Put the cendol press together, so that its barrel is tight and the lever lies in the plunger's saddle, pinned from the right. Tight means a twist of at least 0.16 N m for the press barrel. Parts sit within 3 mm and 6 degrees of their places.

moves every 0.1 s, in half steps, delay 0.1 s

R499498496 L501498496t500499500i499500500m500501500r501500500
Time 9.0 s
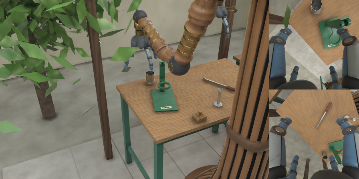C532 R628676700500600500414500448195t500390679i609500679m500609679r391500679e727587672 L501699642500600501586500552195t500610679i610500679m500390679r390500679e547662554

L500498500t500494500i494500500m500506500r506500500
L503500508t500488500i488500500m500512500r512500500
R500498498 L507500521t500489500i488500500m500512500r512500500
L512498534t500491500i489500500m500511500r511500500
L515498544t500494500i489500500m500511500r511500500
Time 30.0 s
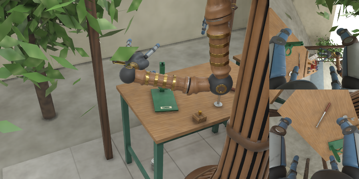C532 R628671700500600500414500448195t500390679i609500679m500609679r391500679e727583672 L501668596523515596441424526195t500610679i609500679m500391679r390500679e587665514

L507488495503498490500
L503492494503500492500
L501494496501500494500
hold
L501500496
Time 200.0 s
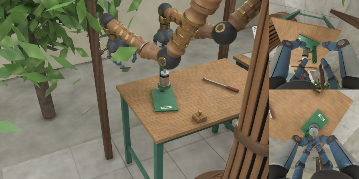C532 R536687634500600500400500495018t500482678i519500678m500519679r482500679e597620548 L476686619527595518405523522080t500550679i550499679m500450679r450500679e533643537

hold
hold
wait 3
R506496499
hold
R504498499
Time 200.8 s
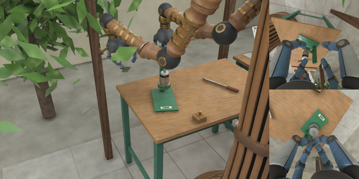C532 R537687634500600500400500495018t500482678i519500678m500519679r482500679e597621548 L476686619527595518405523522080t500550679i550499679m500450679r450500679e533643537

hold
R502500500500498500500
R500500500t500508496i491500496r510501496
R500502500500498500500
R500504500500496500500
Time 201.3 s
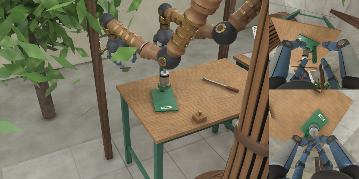C532 R536688634500600500400500494018t500482679i519500678m500519679r481500679e597621549 L476686619527595518405523522080t500550679i550499679m500450679r450500679e533643537

R502504498
R502504498
R504504499
R504506499
R502506498e494494503
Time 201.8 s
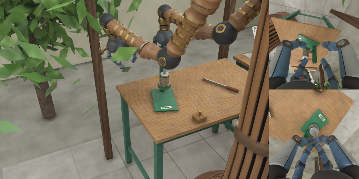C532 R536690634500600500400500493018t500482679i520500679m500519679r482500680e597621549 L476686619527595518405523522080t500550679i550499679m500450679r450500679e533643537

R502506500
R504506499
R504506499
R504506499
R504506501
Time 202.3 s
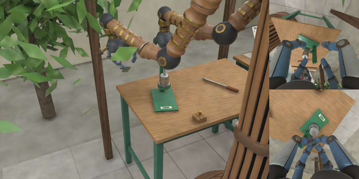C532 R536692634500600500400500493018t500482679i520500679m500519679r482500680e597621549 L476686619527595518405523522080t500550679i550499679m500450679r450500679e533643537

R502506500
R502506498
R502508498m500487493r510500495
R504510499
R504508499
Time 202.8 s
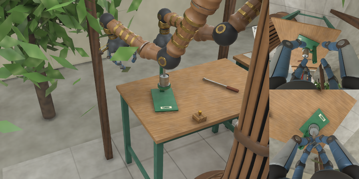C532 R536695634500600500400500493018t500482679i520500679m500519679r482500680e598622550 L476686619527595518405523522080t500550679i550499679m500450679r450500679e533643537

R504508499500500502500
R504508499
R504508501
R504508501
R504508499
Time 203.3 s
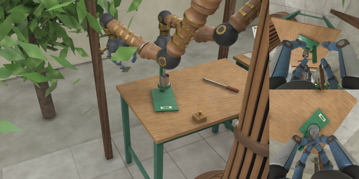C532 R536698634500600500400500493018t500481679i520500679m500519679r482500680e599623550 L476686619527595518405523522080t500550679i550499679m500450679r450500679e533643537

R502508498
R502510498
R504508499
R504508499
R502508498
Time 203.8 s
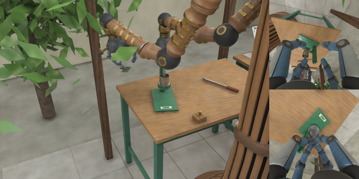C532 R536701634500600500400500493018t500481679i520500679m500519679r482500680e600624551 L476686619527595518405523522080t500550679i550499679m500450679r450500679e533643537

R502508500
R502508500
R502508498e493494505
R504508499
R504508499
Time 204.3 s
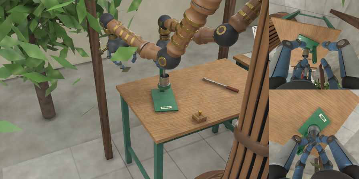C532 R536704634500600500400500493018t500481679i520500679m500519679r482500680e600624552 L476686619527595518405523522080t500550679i550499679m500450679r450500679e533643537

R504508499
R502508498
R504508499
R504508499
R502508498
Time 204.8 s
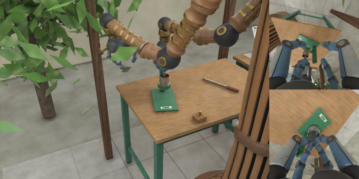C532 R536708634500600500400500493018t500481679i520500679m500519679r482500680e600625552 L476686619527595518405523522080t500550679i550499679m500450679r450500679e533643537

R502508498
R504508499
R504508499
R504508499
R504508501
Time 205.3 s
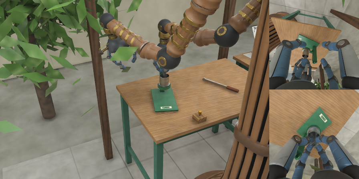C532 R536711634500600500400500493018t500481679i520500679m500519679r482500680e601625553 L476686619527595518405523522080t500550679i550499679m500450679r450500679e533643537

R504508501t500507496i491501496m499487493r511500494
R504504499
R504502499
R502502498
R502502500
